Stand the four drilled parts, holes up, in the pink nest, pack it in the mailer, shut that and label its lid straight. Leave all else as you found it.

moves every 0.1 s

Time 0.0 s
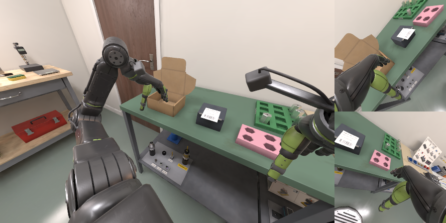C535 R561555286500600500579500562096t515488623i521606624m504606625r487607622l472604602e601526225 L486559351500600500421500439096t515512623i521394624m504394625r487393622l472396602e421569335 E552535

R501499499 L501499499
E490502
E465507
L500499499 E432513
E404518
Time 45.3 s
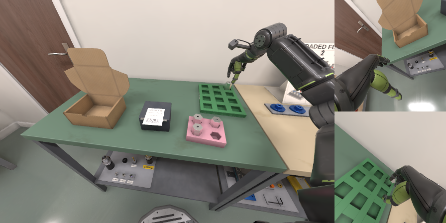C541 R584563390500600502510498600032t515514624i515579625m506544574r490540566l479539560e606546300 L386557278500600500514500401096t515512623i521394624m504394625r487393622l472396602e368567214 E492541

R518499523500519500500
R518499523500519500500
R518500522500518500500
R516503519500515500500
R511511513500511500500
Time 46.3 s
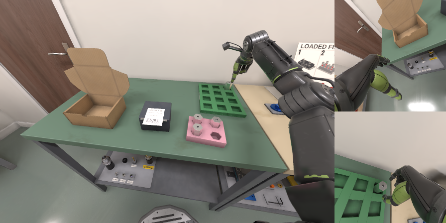C541 R595570404500600500546500589032t515514624i515579625m506544574r490540566l479539560e593544310 L386557278500600500514500401096t515512623i521394624m504394625r487393622l472396602e368567214 E492541

hold
R499503501
R498507503
R497512504500499500500
R497515504
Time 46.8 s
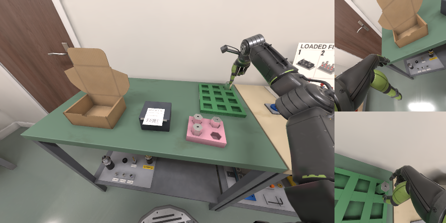C541 R594574405500600500546500589032t515514624i515579625m506544574r490540566l479539560e592546310 L386557278500600500514500401096t515512623i521394624m504394625r487393622l472396602e368567214 E492541

R499516503500499500500
R500516501
R501512499
R501507499
hold
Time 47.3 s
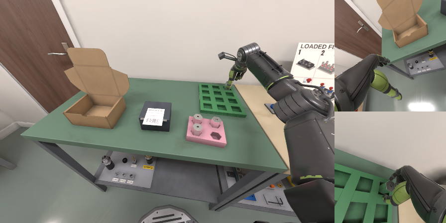C541 R593581406500600500545500589032t515514624i515579625m506544574r490540566l479539560e593550310 L386557278500600500514500401096t515512623i521394624m504394625r487393622l472396602e368567214 E492541

hold
Rt500505500i500496500
hold
R500499499t500505500i500496500
Rt500504500i500496500
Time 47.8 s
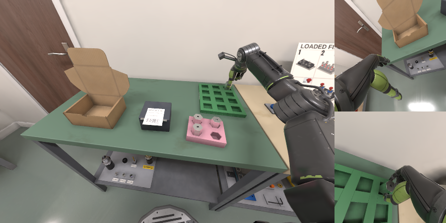C541 R593581406500600500545500589025t516519624i515575625m506544574r490540566l479539560e593550310 L386557278500600500514500401096t515512623i521394624m504394625r487393622l472396602e368567214 E492541

Ri500496500
Rt500503500i500496500
Rt500503500i500496500
Rt499503500
Rt499504500i499496500
hold
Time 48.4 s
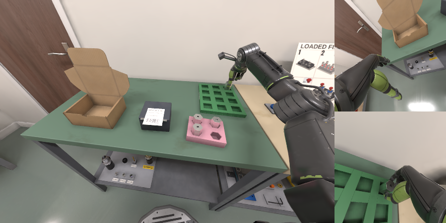C541 R593581406500600500545500589017t515524624i515569625m506544574r490540566l479539560e593550310 L386557278500600500514500401096t515512623i521394624m504394625r487393622l472396602e368567214 E492541

Rt500501500i500501500
Rt501510498i502491498m500500499r500500499l500500499
Rt502521494i503479494m500500497r500500497l501500497
Rt503528490i504472490
Rm500500497r500500497l501501497
Rt503528490i505472490m500500497r500500497l501500497
Rm500500497l500500498
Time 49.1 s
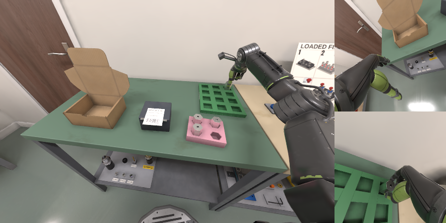C541 R593581406500600500545500589014t515527624i517568625m507544570r490540562l479540556e593550310 L386557278500600500514500401096t515512623i521394624m504394625r487393622l472396602e368567214 E492541

Rm500500497r500500497l500500498
hold
Rt507528490i496472488m500500497r500501497l500501498
R500495500t509528490m500500497l500501498
R500490500
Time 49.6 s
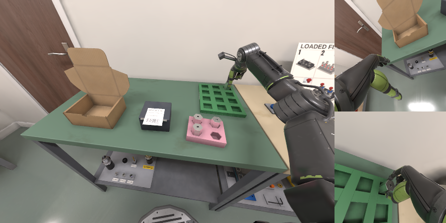C541 R593580406500600500545500589013t512527624i522567625m507544565r491541558l479540553e593549310 L386557278500600500514500401096t515512623i521394624m504394625r487393622l472396602e368567214 E492541

R500480499t510528490m500501498r499501499l500501499
R500472499
R500466499
R500465499r500501499l500501499
R500472498
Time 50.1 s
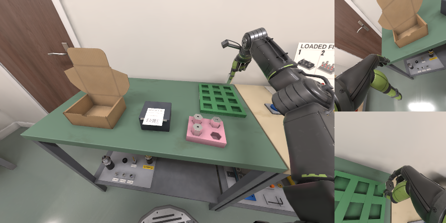C541 R593566406500600500545500589014t518526624i520567625m507545563r490542557l478542551e588542312 L386557278500600500514500401096t515512623i521394624m504394625r487393622l472396602e368567214 E492541

R500482498
R501492499
R500497500
hold
hold
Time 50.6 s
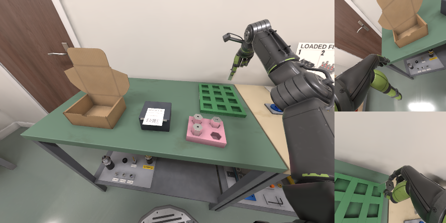C541 R593562406500600500545500589014t518526624i520567625m507545563r490542556l478542551e586539313 L386557278500600500514500401096t515512623i521394624m504394625r487393622l472396602e368567214 E492541

Rt505529489i499472489r500501500
hold
R501498498i502473490
hold
Rt499528490i505474490
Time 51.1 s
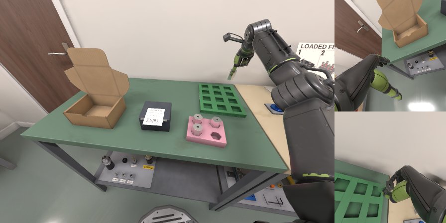C541 R593562406500600500545500589014t523527624i515567625m507545563r490543556l478542551e586539312 L386557278500600500514500401096t515512623i521394624m504394625r487393622l472396602e368567214 E492541

hold
Rt497528490i505473490
hold
B499503499
B497511496
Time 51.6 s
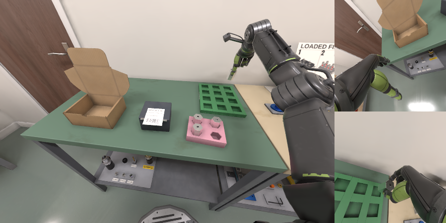C541 R593562406500600500545500589014t519527624i518568626m507545563r490543556l478542551e586539312 L386557278500600500514500401096t515512623i521394624m504394625r487393622l472396602e367567214 E492541

B494523492
Ri502472489 B491536489
B489546486
B487554483
B486559481
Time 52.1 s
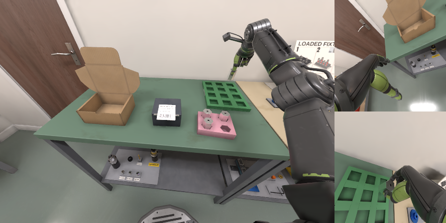C541 R592561406500600500545500589014t519527624i516567625m507545563r490543556l478542551e586539312 L386557278501600500514500401096t515512623i521394624m504394625r487393622l472396602e367568214 E492541

B485562480
B485560480
Rt500528490 B486557481
B488552483
B489544486
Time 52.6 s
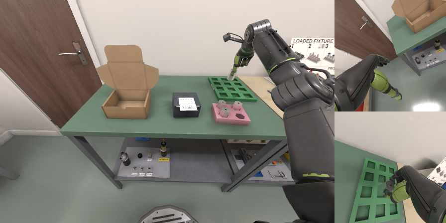C541 R593561406500600500545500589014t518527624i516567625m507545563r490543556l478542551e587539313 L386557279501600500514500401096t515512623i521394624m504394625r487393622l472396602e368567214 E492541

R503500501500500500500 B491534489
Re500497499 B494522493
B498510497
B500507498
R502501501 B502515495
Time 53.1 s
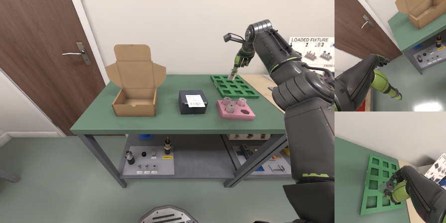C541 R594562406500600500545500589014t517527624i516567625m507545563r490543556l478542551e587539312 L387556279500600500513500401096t515512623i521394624m504394625r487393622l472396602e367567214 E492541

B503528490
B504540486
B505550483
Rt500528490 B506557482
B507560481
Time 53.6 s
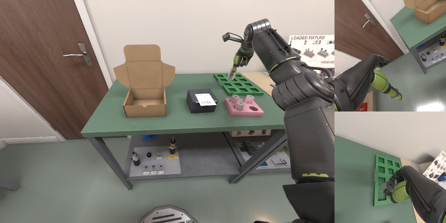C541 R592561406500600500545500589014t517527624i516567625m507545563r490543556l478542551e586538312 L386557278501600500514500401096t515512623i521394624m504394625r487393622l472396602e367568214 E492541

B507559480
B506556480
B505552482
B505544485
B504534489
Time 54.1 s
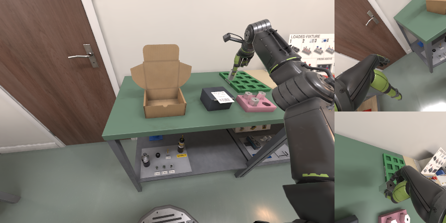C541 R593561406500600500545499589014t515527624i516567625m507545563r490543556l478542551e588539312 L386557278501600500514500401096t515512623i521394624m504394625r487393622l472396602e369567214 E492541

B502522493
B501510497
hold
hold
hold
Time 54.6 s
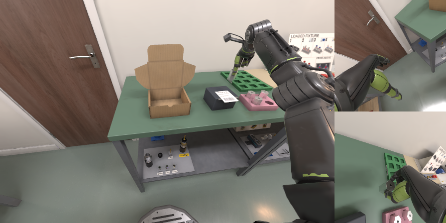C541 R594562406500600500545500589014t515527624i516567625m507545563r490543556l478542551e586539312 L387556278500600500513500401096t515512623i521394624m504394625r487393622l472396602e367567214 E492541

hold
hold
hold
hold
hold
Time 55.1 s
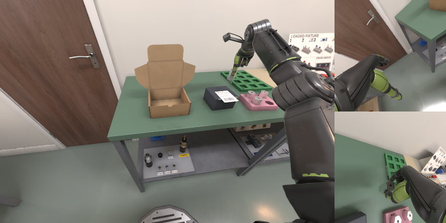C541 R593562406500600500545500589014t515527624i516567625m507545563r490543556l478542551e587539312 L386557278501600500514500401096t515512623i521394624m504394625r487393622l472396602e368567214 E492541

R506498492500502500500
R513498484500505500500
R523498474500509500500
R530497466500512500500
R535497461500514501500
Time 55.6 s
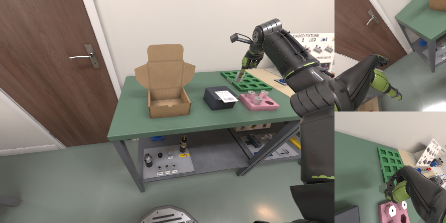C541 R602561396501600501556499583014t515527624i516567625m507545563r490543556l478542551e599542305 L386557278501600500514500401096t515512623i521394624m504394625r487393622l472396602e368567214 E492541

R535497461500515501500
R535497461499515500500
R536497461499514500500
R536497461499514500500t504528490e524501473
R535497462499514500500
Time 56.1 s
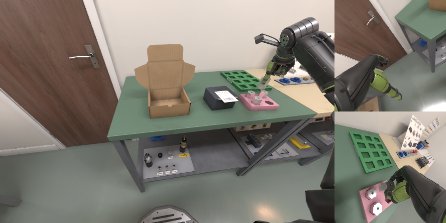C541 R620560376501600501576499565014t515527624i516567625m507545563r490543556l478542551e615545291 L386557278500600500514500401096t515512623i521394624m504394625r487393622l472396602e367567214 E492541

R529501467500512500500
R522508475500510501500
R513516486
R505521495499502500500
R501518499
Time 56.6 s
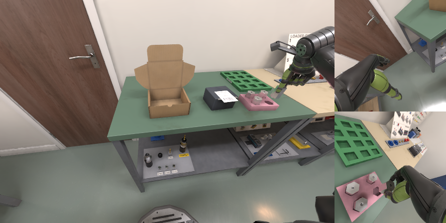C541 R631566365500600501585500553014t516527624i516567625m507545563r490543556l478542551e622548282 L386557278500600500514500401096t515512623i521394624m504394625r487393622l472396602e367567214 E492541

R499512500
R500505500
hold
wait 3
R499499500
R498499501
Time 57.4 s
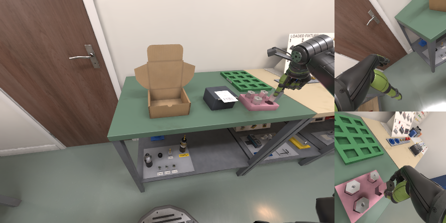C541 R631570365500600500585500553014t516527624i516567625m507545563r490543556l478542551e622549281 L386557278500600500514500401096t515512623i521394624m504394625r487393622l472396602e367567214 E492541

hold
hold
hold
R499499500
R497501500
R496503500
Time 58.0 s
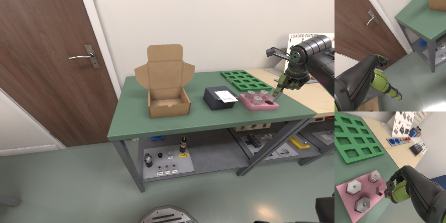C541 R630570365500600500585500553014t516527624i516567625m507545563r490543556l478542551e622550281 L386557278500600500514500401096t515512623i521394624m504394625r487393622l472396602e367567214 E492541

R497504499
R497504499
R497504500
R498504500
R499505500
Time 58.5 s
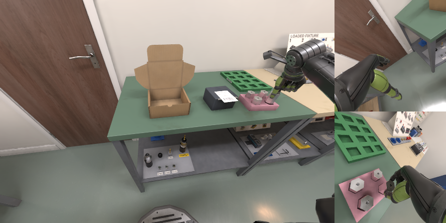C541 R628573365500600500585500553014t516527624i516567625m507545563r490543556l478542551e623550281 L386557278500600500514500401096t515512623i521394624m504394625r487393622l472396602e367567214 E492541

R500505500
R500504500
R499506500
R499508500
R499510501
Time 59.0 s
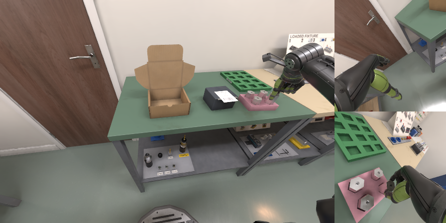C541 R628576365500600501585500553014t516527624i516568625m507545563r490543556l478542551e623551280 L386557279500600500514500401096t515512623i521394624m504394625r487393622l472396602e368568215 E492541

R500507501
R500504500
R499504499
R499505499
R500505500
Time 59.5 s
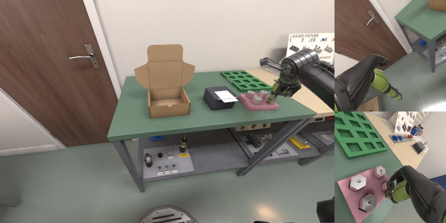C541 R628580365500600500585500553014t516527624i516568625m507545563r490543556l478542551e624552279 L386557278500600500514500401096t515512623i521394624m504394625r487393622l472396602e367567214 E492541

R500504500
R499502500
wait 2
R500499500
hold
R500500501
hold
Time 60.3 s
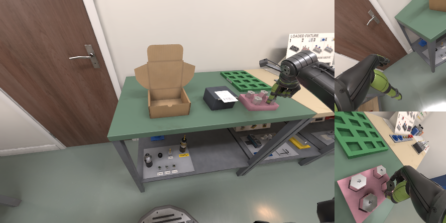C541 R629580365500600500585500553014t516527624i516567625m507545563r490543556l478542551e624553279 L386557278500600500514500401096t515512623i521394624m504394625r487393622l472396602e367567214 E492541

R500499500
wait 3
Rt502522493i503476492
Rt501509498i501491498
Rt500499500i500501500
Rt500497500i500503500
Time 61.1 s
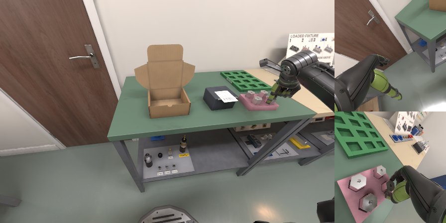C541 R629580365500600500585500553017t516525624i515569626m507545563r490543556l478542551e624552279 L386557278500600500514500401096t515512623i521394624m504394625r487393622l472396602e367567214 E492541

Rt500496500i500505500
Rt500491500i500509500m500499505r500500503l500500502
Rt500493500i500506500m500500506r500500504l501498505
Rt500496500i500502500m500500506r500499504l501496505
Rm500500506r500498506l501498505
